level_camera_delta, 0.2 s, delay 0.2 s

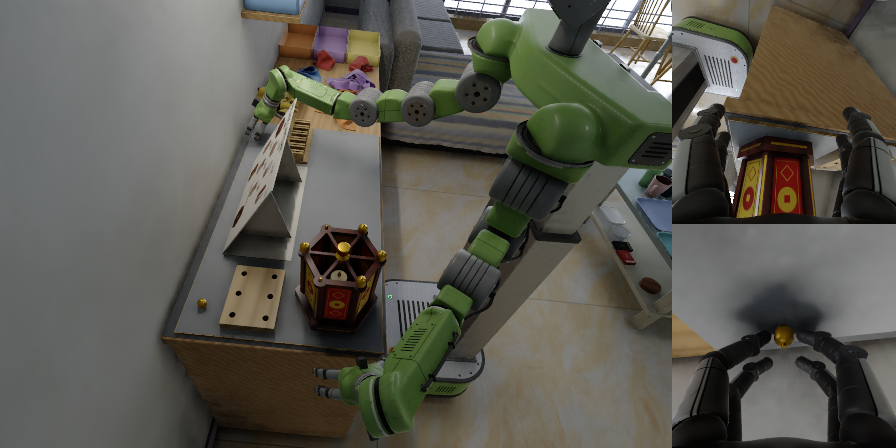R -244 807 1190, -44 89 9, -20 0 -98, 27, tips 18 -21 146, 18 22 146, -18 21 147, -18 -22 146. L 99 794 289, -10 87 49, -98 0 -20, 126, tips 18 74 147, 18 -74 147, -18 -74 147, -18 74 147. Base. Camera 1645, 6 74 67, 100 -8 0

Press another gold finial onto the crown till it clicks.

R500500500500500500486t500507500i500492500m500492500r500508500 L500500500t500500500i500500500m500500500r500500500 B500500500
